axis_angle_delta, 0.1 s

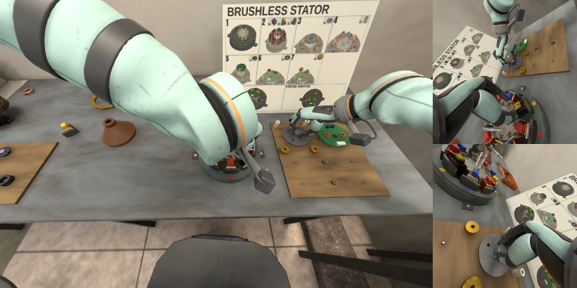R 496 -222 877, 0 0 -100, 65 76 0, 12, tips 13 27 104, 19 51 105, 5 52 105. L 388 -47 941, 0 2 -100, -82 57 1, 15, tips 13 -20 105, 13 -59 105, 5 -36 62. Base. Head 3 41. Camera 215 3 1230, 54 5 -84, 6 -100 -2

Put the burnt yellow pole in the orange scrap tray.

right position: 0.0 0.0 0.0; gripper: 0.0; thumb: 0.2 1.5 -0.5; index: -0.1 -0.8 -0.3; middle: 0.1 -0.6 -0.2
left position: 0.1 -0.6 -1.5; rotation: -0.14 0.05 -0.99 10.6; gripper: 1.6; thumb: 0.0 0.0 0.0; index: 0.0 0.0 0.0; middle: 0.0 0.0 0.0
base: 0.0 0.0 0.0
head: 0.0 0.1
